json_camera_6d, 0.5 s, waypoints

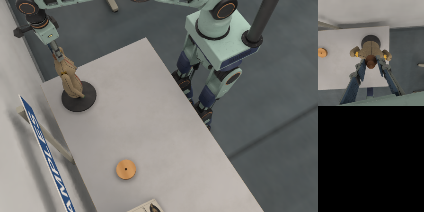R -409 -211 1151, -1 42 91, -65 -69 31, 35. Base. Camera 1344, 1 -42 -91
{"arm": {"position": [-0.409, -0.211, 1.151], "rotation": [-0.756, 0.592, -0.281, -0.655, -0.689, 0.310], "gripper": 0.035}, "base": [0.000, 0.000, 0.000]}

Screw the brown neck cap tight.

{"arm": {"position": [-0.409, -0.211, 1.151], "rotation": [-0.800, 0.542, -0.258, -0.600, -0.729, 0.329], "gripper": 0.054}, "base": [0.000, 0.000, 0.000]}
